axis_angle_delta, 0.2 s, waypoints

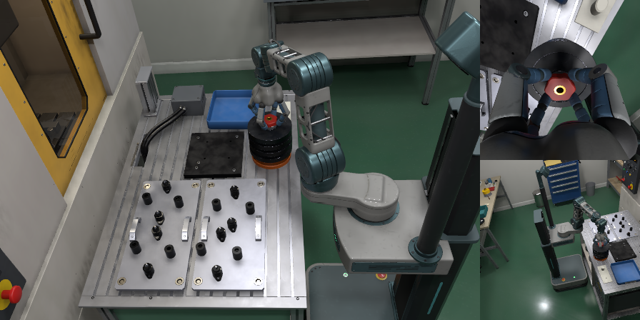R 381 -336 173, 0 0 -100, -92 39 0, 52, tips 0 -34 157, 34 0 158, 0 37 157, -37 0 157. Base. Camera 304 899 1203, 11 -70 -70, -99 -7 -9

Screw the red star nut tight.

position: 0.2 0.1 0.2; rotation: -0.01 -0.01 1.00 27.0; gripper: 7.0; thumb: 0.0 -0.9 0.0; index: 1.0 0.0 0.0; middle: 0.0 0.8 0.0; ring: -0.8 0.0 0.0
base: 0.0 0.0 0.0
